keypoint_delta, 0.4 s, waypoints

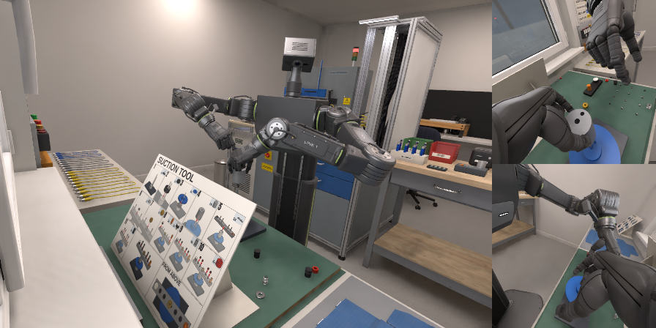R -51 211 941, 34 89 30, 67 0 -74, 39, tips 13 4 104, 13 75 105, 5 37 62, -8 33 55, -18 33 50. L -5 255 825, -8 92 37, 97 -1 23, 27, tips 14 -11 105, 12 -63 105, 5 -38 53, -9 -36 47, -18 -35 43. Base. Camera 1273, 2 27 96, 100 -8 0

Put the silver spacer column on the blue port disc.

R500500500497500503503500497t500500500i500500500m500500500r500500500l500500499 L499508499487500498516499507t500473494i504525493m500500500r500500500l500500500 B500500500
